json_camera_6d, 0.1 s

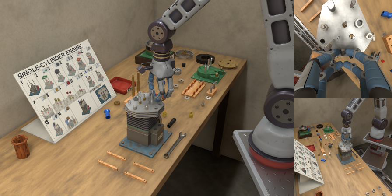R 49 -9 1124, 0 85 52, -46 -46 76, 13, tips 19 -14 145, 18 15 146, -18 7 143, -18 -8 143. Base. Camera 761, 0 -86 -52
{"arm": {"position": [0.049, -0.009, 1.124], "rotation": [-0.890, 0.236, -0.390, -0.456, -0.464, 0.759], "gripper": 0.013, "thumb": [0.019, -0.014, 0.145], "index": [0.018, 0.015, 0.146], "middle": [-0.018, 0.007, 0.143], "ring": [-0.018, -0.008, 0.143]}, "base": [0.000, 0.000, 0.000]}

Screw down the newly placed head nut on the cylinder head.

{"arm": {"position": [0.043, -0.013, 1.130], "rotation": [-0.549, 0.475, -0.688, -0.836, -0.293, 0.464], "gripper": 0.019, "thumb": [0.019, -0.017, 0.145], "index": [0.018, 0.017, 0.145], "middle": [-0.018, 0.010, 0.144], "ring": [-0.018, -0.010, 0.144]}, "base": [0.000, 0.000, 0.000]}
